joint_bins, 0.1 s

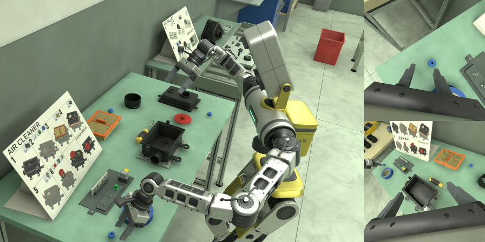R joints 79 78 -44 132 -87 78 34, 400 -236 283, 61 33 -72, 39 -91 -9, 110. L joints 75 51 -78 79 -118 70 47, 603 352 53, 43 12 -89, 27 -96 0, 46. Torso joints 391. Base. Camera 605 1194 1075, -15 -82 -56, -99 10 11

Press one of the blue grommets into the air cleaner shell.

131 114 119 117 116 148 143 255 129 124 127 124 130 127 124 108 128 128 128 128
